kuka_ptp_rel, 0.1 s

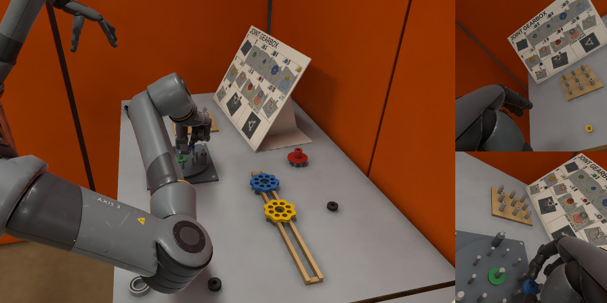R joints 46 35 -52 121 37 -82 43, 511 37 72, -1 0 -100, 82 57 -1, 8, tips 17 29 107, 25 61 109, 6 45 64, -13 42 57. L joints -3 60 48 131 76 -107 17, 398 458 258, 0 0 -100, -100 0 0, 96, tips 17 13 122, 29 -106 123, 6 -107 125, -18 -107 121. Torso joints 555. Base. Camera 170 -708 559, 44 73 -52, 86 -51 0

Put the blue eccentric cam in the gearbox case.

R: PTP_REL {A1 0.42, A2 -1.71, A3 -1.41, A4 -1.20, A5 -1.34, A6 0.11, A7 0.95}
R: GRIP(0.0)
